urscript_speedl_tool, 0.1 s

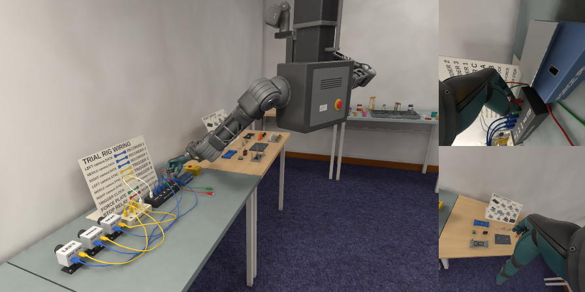R 431 129 1688, 0 100 0, -60 0 80, 96, tips 15 -12 123, 21 106 124, 4 106 125, -13 107 122. L -293 608 1356, -30 67 -68, 92 0 -40, 1, tips 17 -35 124, 16 -58 125, 7 -45 63, -10 -43 56. Base. Camera 681, -1 30 95, 100 4 0

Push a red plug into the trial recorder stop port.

speedl(in_tool([0.000, 0.000, 0.000, 0.00, 0.00, 0.00]), a=5) # right
rq_move(0) # right
set_thumb([0.000, 0.000, 0.000]) # right
set_index([0.000, 0.000, 0.000]) # right
set_middle([0.000, 0.000, 0.000]) # right
set_ring([0.000, 0.000, 0.000]) # right
speedl(in_tool([0.000, 0.000, 0.000, 0.00, 0.00, 0.00]), a=5) # left
rq_move(255) # left
set_thumb([0.000, 0.000, 0.000]) # left
set_index([0.000, 0.000, 0.000]) # left
set_middle([0.000, 0.000, 0.000]) # left
set_ring([0.000, 0.000, 0.000]) # left
set_base([0.000, 0.000, 0.00])
